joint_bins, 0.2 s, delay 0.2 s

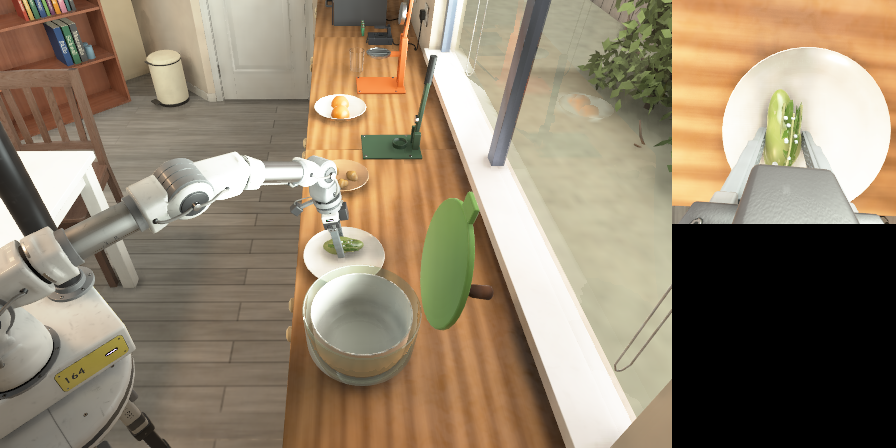R joints -81 76 10 41 -22 56 50, 117 710 922, 15 14 -98, 69 -72 0, 44. Torso joints 405. Camera 731 73 1786, -53 53 -66, 71 70 0

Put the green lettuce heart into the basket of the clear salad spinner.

133 109 129 142 130 133 125 129 128
